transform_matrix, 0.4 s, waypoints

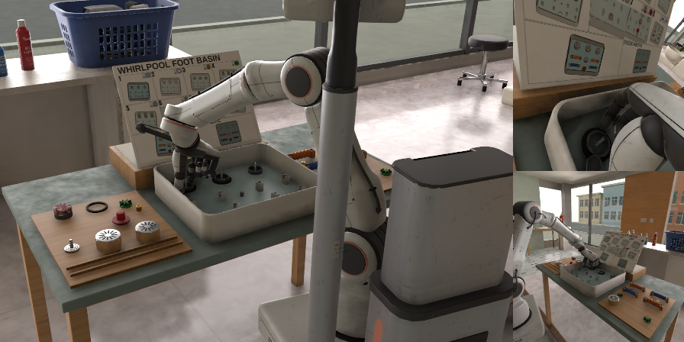R 650 219 16, 9 11 -99, 76 -64 0, 29, tips 22 32 157, 23 101 157, 9 63 91, -15 60 82, -31 58 74. Base. Camera -795 582 754, 84 -34 -42, -36 -93 2
matrix: 0.638 0.765 0.088 0.650 0.757 -0.644 0.109 0.219 0.140 -0.002 -0.990 0.016; gripper: 0.029; thumb: 0.022 0.032 0.157; index: 0.023 0.101 0.157; middle: 0.009 0.063 0.091; ring: -0.015 0.060 0.082; little: -0.031 0.058 0.074
base: 0.000 0.000 0.000

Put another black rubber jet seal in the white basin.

matrix: 0.635 0.768 0.088 0.650 0.760 -0.641 0.108 0.219 0.139 -0.002 -0.990 0.016; gripper: 0.031; thumb: 0.021 0.030 0.159; index: 0.023 0.103 0.160; middle: 0.009 0.063 0.092; ring: -0.015 0.060 0.081; little: -0.030 0.058 0.074
